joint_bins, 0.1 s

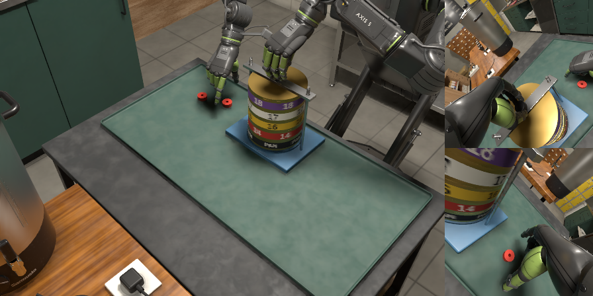R joints 106 51 -124 113 56 -43 63, 504 -194 63, 0 0 -100, 96 29 0, 72, tips 15 -12 123, 15 106 124, 6 43 75, -10 40 66, -22 39 60. L joints 84 20 -63 101 56 -96 56, 511 7 238, 1 -2 -100, -97 25 -2, 18, tips 15 -30 124, 21 -63 126, 4 -63 125, -13 -56 122, -27 -58 109. Torso joints 406. Camera 1241 614 899, -47 -54 -70, -73 68 -3

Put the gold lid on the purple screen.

124 126 129 126 123 127 132 165 128 138 129 128 120 130 128 128 128 128 128 128 128 128 128 128 128 128 128 128 128 128 8 126 140 134 129 120 132 127 123 131 128 128 128 128 128 128 128
